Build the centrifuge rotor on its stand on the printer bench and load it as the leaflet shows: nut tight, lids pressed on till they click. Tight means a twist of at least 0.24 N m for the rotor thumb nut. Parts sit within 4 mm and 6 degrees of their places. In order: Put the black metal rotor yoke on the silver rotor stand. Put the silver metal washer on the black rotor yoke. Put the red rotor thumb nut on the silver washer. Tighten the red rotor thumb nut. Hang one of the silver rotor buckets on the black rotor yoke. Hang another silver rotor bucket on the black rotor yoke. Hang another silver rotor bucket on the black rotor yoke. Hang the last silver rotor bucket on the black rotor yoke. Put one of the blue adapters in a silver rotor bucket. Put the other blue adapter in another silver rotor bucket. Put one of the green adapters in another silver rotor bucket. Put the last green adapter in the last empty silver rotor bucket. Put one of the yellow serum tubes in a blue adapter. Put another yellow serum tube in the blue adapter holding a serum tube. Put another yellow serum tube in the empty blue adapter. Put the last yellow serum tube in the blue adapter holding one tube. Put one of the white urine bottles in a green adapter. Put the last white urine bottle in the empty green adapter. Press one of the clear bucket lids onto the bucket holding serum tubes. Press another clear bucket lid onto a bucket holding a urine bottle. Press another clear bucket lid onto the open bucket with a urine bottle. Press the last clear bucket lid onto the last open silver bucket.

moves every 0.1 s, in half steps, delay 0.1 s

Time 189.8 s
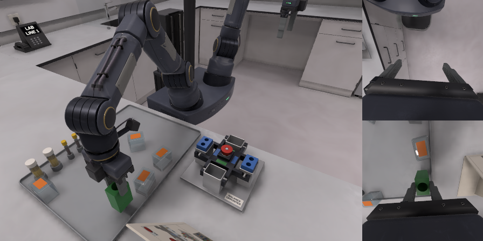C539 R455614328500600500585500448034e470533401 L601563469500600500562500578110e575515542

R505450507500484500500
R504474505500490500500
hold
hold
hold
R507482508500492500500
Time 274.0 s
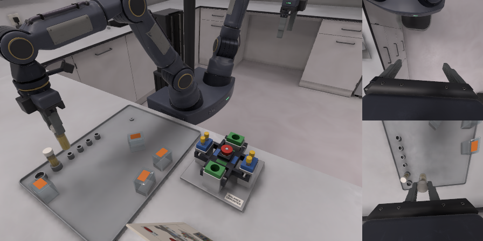C539 R413592359500600500583500444027e461525421 L601563469500600500562500578110e575515542

R607488518
R607488518
R606490516
R604490515
R605488514e551484534
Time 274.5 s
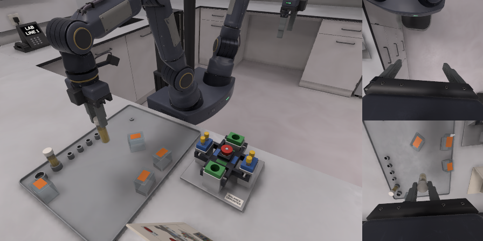C539 R442589363500600500583500444027e478516431 L601563469500600500562500578110e575515542

R605488514
R606488516
R609488517
R605488519
R604488517e533496531
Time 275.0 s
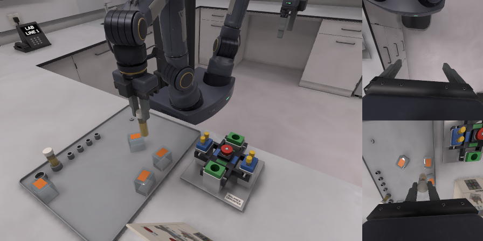C539 R474586367500600500583500444027e491512443 L601563469500600500562500578110e575515542

R602490516
R604492517
R604498517
R600504516e514500510
R600512516e515500501
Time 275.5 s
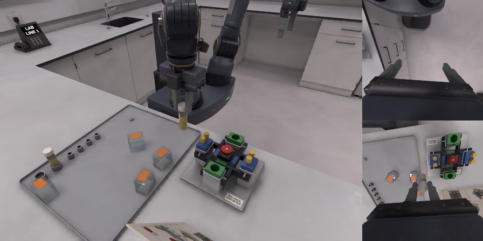C539 R503585371499600500583500444027e496512447 L601563469500600500562500578110e575515542

R604520515e515502494
R602528516e521502488
R595532514
R583532512
R573532512
